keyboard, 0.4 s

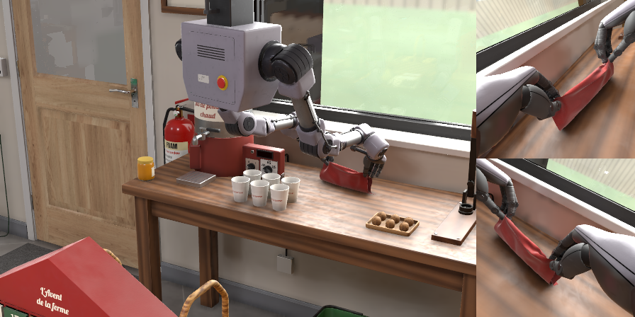R 492 965 2663, -17 95 26, 38 -18 91, 0, tips 15 44 122, 21 56 126, 5 56 126, -11 49 122, -29 50 109. L 356 964 2797, 27 95 -16, -89 19 -41, 0, tips 16 -47 121, 22 -59 126, 5 -57 126, -11 -52 122, -29 -53 109. Base. Camera 1850, 0 32 95, 100 1 0

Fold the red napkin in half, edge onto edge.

R> a26 f36 s28 i1 l1 L> a26 f36 s26 i2 l1 thumb 0 -1 -1 middle 0 1 -1 ring 0 2 0 little 0 1 0
